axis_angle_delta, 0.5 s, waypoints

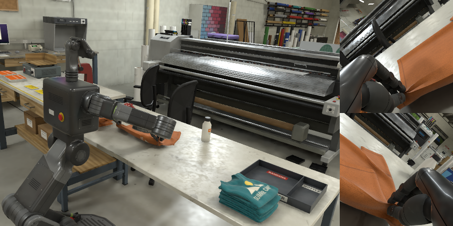R 437 -230 57, 39 0 -92, 92 0 39, 0, tips 16 39 125, 22 53 126, 2 50 127, -13 47 122, -28 49 109. L 432 135 58, 39 0 -92, -92 -1 -39, 0, tips 16 -39 124, 23 -52 126, 5 -49 125, -13 -47 122, -28 -49 109. Base. Camera -809 -1375 778, 72 62 -31, 66 -75 6

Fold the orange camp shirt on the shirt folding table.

right position: -1.6 0.0 -2.1; rotation: 0.01 -1.00 0.00 2.4; gripper: 0.0; thumb: 0.3 3.2 -1.5; index: -0.2 -1.9 -0.8; middle: 0.2 -1.1 -0.6; ring: 0.0 0.1 0.0; little: 0.0 0.1 0.0
left position: -1.7 -0.1 -2.3; rotation: 0.04 -1.00 -0.08 2.7; thumb: 0.3 -2.9 -1.4; index: -0.4 1.8 -0.8; middle: -0.1 0.7 -0.4; ring: 0.0 0.0 0.0
